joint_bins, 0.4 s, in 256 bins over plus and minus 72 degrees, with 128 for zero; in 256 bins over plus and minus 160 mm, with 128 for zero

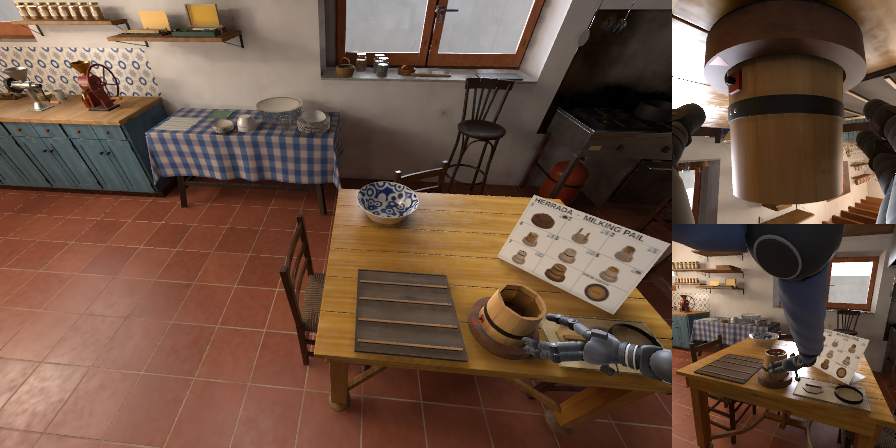R joints 58 69 -96 88 -12 28 -32, 758 -432 907, 40 72 -57, -84 53 7, 139, tips 0 -82 177, 15 80 178, -15 80 178. Torso joints 913. Base. Camera 134 19 1736, 70 27 -66, 35 -94 -1

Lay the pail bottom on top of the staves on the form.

145 125 122 118 93 128 97 188 128 136 128 128 115 128 128 115 128 128 128 128 128
